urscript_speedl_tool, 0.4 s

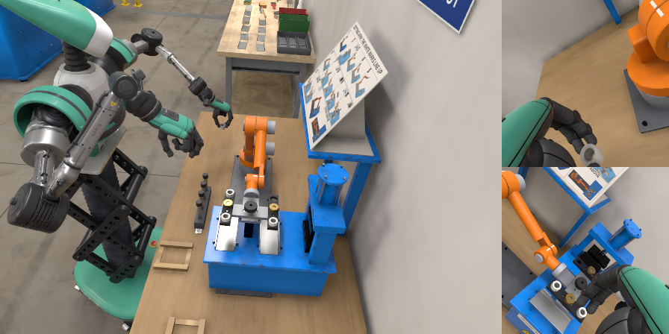R -147 531 679, 1 100 0, 99 -1 15, 37, tips 15 21 124, 24 73 125, 7 73 126, -10 40 66, -21 39 60. L -80 853 1307, 0 100 0, -96 0 -28, 17, tips 15 -31 124, 24 -64 125, 6 -63 124, -10 -42 56, -22 -42 51. Base. Camera 1005, 4 64 76, 100 -6 0

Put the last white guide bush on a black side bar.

speedl(in_tool([0.000, 0.000, 0.000, 0.00, 0.00, 0.00]), a=5) # right
rq_move(156) # right
set_thumb([0.000, 0.000, 0.000]) # right
set_index([0.000, 0.000, 0.000]) # right
set_middle([0.000, 0.000, 0.000]) # right
set_ring([0.000, 0.000, 0.000]) # right
set_little([0.000, 0.000, 0.000]) # right
speedl(in_tool([0.133, 0.090, -0.081, 0.00, 0.01, 0.03]), a=5) # left
rq_move(248) # left
set_thumb([0.000, 0.000, 0.000]) # left
set_index([0.000, 0.000, 0.000]) # left
set_middle([0.000, 0.000, 0.000]) # left
set_ring([0.000, 0.000, 0.000]) # left
set_little([0.000, 0.000, 0.000]) # left
set_base([0.000, 0.000, 0.000])
